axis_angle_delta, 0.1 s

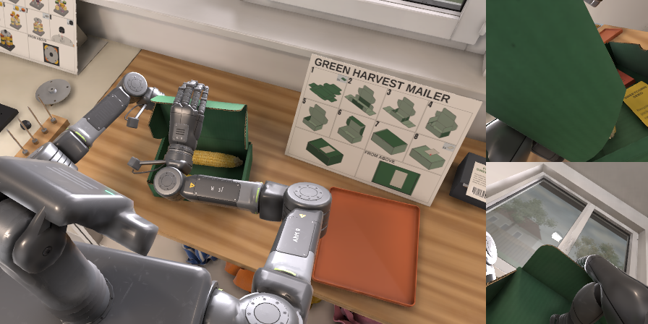R 557 54 1005, 95 -1 -30, 30 0 95, 70, tips 15 4 124, 21 89 125, 4 89 125, -13 89 122, -27 92 108. L 597 84 814, 2 -26 -97, -10 96 -26, 30, tips 15 -24 124, 21 -69 126, 4 -70 126, -12 -69 122, -27 -72 109. Base. Camera -73 -234 1728, 55 14 -83, 21 -98 -3

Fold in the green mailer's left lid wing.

right position: 0.3 0.0 0.5; rotation: 0.03 1.00 0.00 9.4; gripper: 7.0; thumb: 0.0 0.0 0.0; index: 0.0 0.0 0.0; middle: 0.0 0.0 0.0; ring: 0.0 0.0 0.0; little: 0.1 0.2 -0.1
left position: 0.0 0.0 0.0; rotation: 0.05 -0.82 0.57 0.4; gripper: 2.9; thumb: 0.1 0.0 0.0; index: 0.0 0.1 0.0; middle: 0.0 0.0 0.0; ring: 0.0 0.0 0.0; little: 0.0 0.0 0.0
base: 0.0 0.0 0.0
